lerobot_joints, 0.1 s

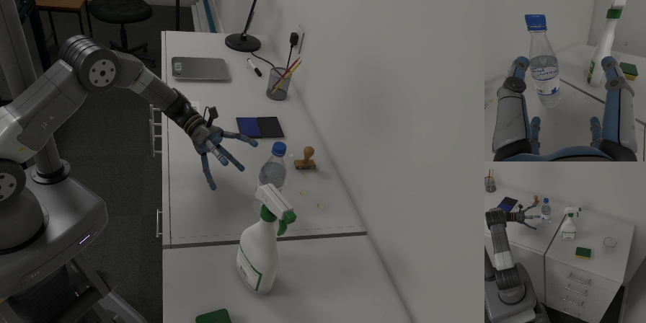R joints -83 51 87 -80 79 -89, 295 414 123, 96 -12 -25, -26 -69 -68, 126, tips 0 -72 123, 73 0 123, 0 73 123, -73 0 123. Torso joints 201. Camera 635 -148 723, -37 65 -66, 81 58 12
{"j1.pos": -82.8, "j2.pos": 50.9, "j3.pos": 86.5, "j4.pos": -80.2, "j5.pos": 79.0, "j6.pos": -88.9, "grip.pos": 100, "thumb_x.pos": 0.0, "thumb_y.pos": -72.4, "thumb_z.pos": 123.2, "index_x.pos": 72.6, "index_y.pos": 0.0, "index_z.pos": 123.1, "middle_x.pos": 0.0, "middle_y.pos": 73.2, "middle_z.pos": 123.2, "ring_x.pos": -72.9, "ring_y.pos": 0.0, "ring_z.pos": 123.3, "t1.pos": 201.0}

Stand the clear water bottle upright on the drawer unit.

{"j1.pos": -83.7, "j2.pos": 54.0, "j3.pos": 80.1, "j4.pos": -81.4, "j5.pos": 77.8, "j6.pos": -92.6, "grip.pos": 100, "thumb_x.pos": 0.0, "thumb_y.pos": -72.4, "thumb_z.pos": 123.2, "index_x.pos": 72.8, "index_y.pos": 0.0, "index_z.pos": 123.5, "middle_x.pos": 0.0, "middle_y.pos": 72.8, "middle_z.pos": 123.3, "ring_x.pos": -72.8, "ring_y.pos": 0.0, "ring_z.pos": 123.3, "t1.pos": 201.0}
